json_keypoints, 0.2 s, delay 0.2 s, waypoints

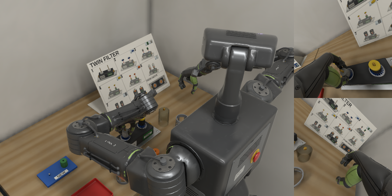R 426 -411 953, 0 1 -100, 100 -2 0, 42, tips 15 18 125, 23 75 125, 6 75 125, -10 40 66, -21 39 60. L 461 -32 919, 1 0 -100, -94 -34 -1, 24, tips 15 -26 124, 24 -65 125, 6 -65 125, -10 -42 56, -22 -42 51. Base. Camera -261 610 1862, 53 -57 -62, -73 -69 1
{"right": {"points": [425.8, -411.7, 1072.9, 395.2, -410.2, 952.8, 457.3, -411.4, 953.0], "thumb": [15.0, 18.3, 124.7], "index": [23.4, 75.3, 125.0], "middle": [6.2, 75.4, 124.8], "ring": [-9.7, 40.3, 66.3], "little": [-21.0, 38.8, 60.0]}, "left": {"points": [459.7, -31.9, 1039.5, 440.2, -39.5, 919.3, 481.7, -24.7, 919.7], "thumb": [14.6, -26.2, 124.3], "index": [23.7, -65.2, 125.4], "middle": [6.1, -65.3, 125.0], "ring": [-10.1, -42.4, 56.1], "little": [-22.0, -42.0, 50.6]}, "base": [0.0, 0.0, 0.000]}

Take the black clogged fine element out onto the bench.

{"right": {"points": [425.9, -411.5, 1073.0, 395.1, -409.9, 952.9, 457.6, -411.1, 953.1], "thumb": [15.2, 18.0, 123.7], "index": [23.4, 75.8, 125.0], "middle": [6.1, 75.4, 124.7], "ring": [-9.7, 40.4, 66.3], "little": [-20.8, 38.7, 60.0]}, "left": {"points": [459.8, -32.1, 1038.6, 434.2, -41.4, 918.4, 486.8, -22.9, 918.7], "thumb": [14.6, -20.2, 124.3], "index": [23.7, -72.2, 125.4], "middle": [6.1, -71.9, 125.1], "ring": [-10.0, -42.3, 61.9], "little": [-21.0, -39.3, 57.5]}, "base": [-0.4, 0.1, 0.000]}
